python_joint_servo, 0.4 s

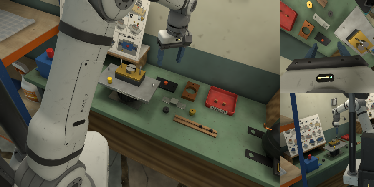R joints -51 23 93 0 63 -53, 399 421 181, 0 0 -100, -97 -24 0, 69. Torso joints 455. Base. Camera 206 -188 648, 11 68 -72, 99 -8 8
arm.servo_j([-0.891, 0.408, 1.629, 0.004, 1.107, -0.929])
arm.gripper.move(0.069)
torso.move(0.455)
base.move(0.000, 0.000, 0.000)

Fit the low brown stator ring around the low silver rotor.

arm.servo_j([-0.774, 0.637, 1.454, 0.000, 1.048, -0.500])
arm.gripper.move(0.072)
